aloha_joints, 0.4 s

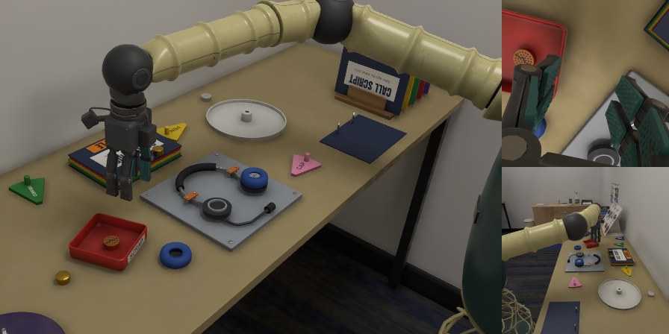R joints 102 7 81 72 102 86 -117, 830 166 97, 2 0 -100, 2 -100 0, 60. Torso joints 506. Base. Camera 325 985 761, 26 -80 -54, -93 -36 9
[1.772, 0.121, 1.410, 1.257, 1.785, 1.496, -2.048, 0.54, 0.506, 0.000, 0.000, 0.000]

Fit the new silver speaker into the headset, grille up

[1.789, 0.279, 1.384, 1.363, 1.764, 1.485, -2.055, 0.54, 0.506, 0.000, 0.000, 0.000]
